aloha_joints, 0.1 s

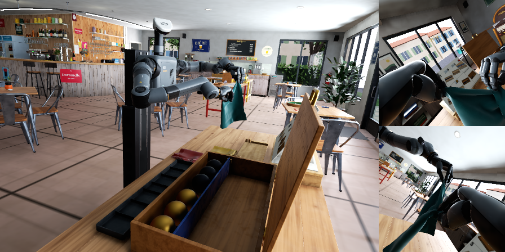R joints 27 58 -28 121 108 -30 -35, 535 -24 287, 18 67 -71, 31 65 69, 0, tips 18 47 120, 25 59 125, 6 55 124, -13 51 121. L joints 41 88 -37 133 55 -26 48, 569 123 392, 37 -40 -84, -72 45 -53, 0, tips 14 -43 123, 24 -50 125, 6 -50 126, -13 -48 121. Torso joints 681. Base. Camera 848 -1445 495, -34 90 -26, 93 37 6
[0.709, 1.538, -0.646, 2.324, 0.961, -0.446, 0.840, 0.00, 0.014, -0.043, 0.123, 0.024, -0.050, 0.125, 0.006, -0.050, 0.126, -0.013, -0.048, 0.121, 0.479, 1.004, -0.492, 2.111, 1.878, -0.530, -0.602, 0.00, 0.018, 0.047, 0.120, 0.025, 0.059, 0.125, 0.006, 0.055, 0.124, -0.013, 0.051, 0.121, 0.681, 0.000, 0.000, 0.000]

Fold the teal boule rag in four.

[0.711, 1.542, -0.645, 2.324, 0.968, -0.444, 0.837, 0.00, 0.022, -0.078, 0.103, 0.022, -0.026, 0.112, 0.006, -0.037, 0.118, -0.013, -0.048, 0.121, 0.479, 1.006, -0.493, 2.111, 1.878, -0.533, -0.601, 0.08, 0.017, 0.033, 0.123, 0.025, 0.061, 0.124, 0.006, 0.061, 0.124, -0.014, 0.060, 0.121, 0.681, 0.000, 0.000, 0.000]
